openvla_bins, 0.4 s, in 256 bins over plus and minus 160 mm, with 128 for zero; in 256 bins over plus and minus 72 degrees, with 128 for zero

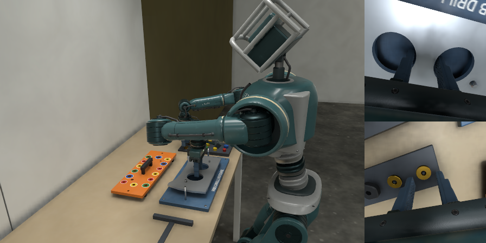R 17 115 1634, 3 95 32, -42 30 -86, 38. L 71 221 1329, 2 94 33, -32 32 -89, 37. Base. Camera 699, -4 -94 -34

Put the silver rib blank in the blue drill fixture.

128 128 128 128 128 128 88 128 130 129 128 128 128 114 128 128 128
